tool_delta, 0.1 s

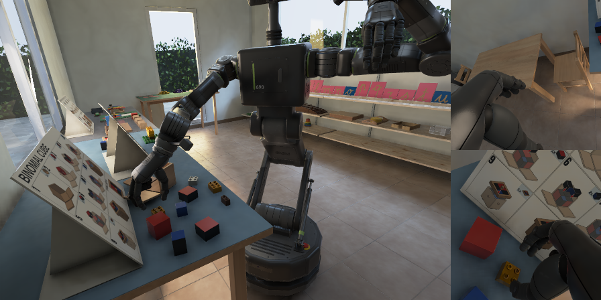R -229 349 572, 0 100 1, -81 0 -58, 46, tips 15 16 124, 24 77 125, 6 77 125, -10 40 66, -21 39 59. L 351 19 609, 0 100 0, 46 0 89, 96, tips 15 12 123, 21 -106 124, 4 -106 125, -13 -107 122, -28 -104 102. Base. Camera 1146, -2 34 94, 100 6 0

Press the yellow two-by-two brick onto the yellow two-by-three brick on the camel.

R498500500500500500499t500500500i500501500r500500500l500500500 L500500500 B500500500
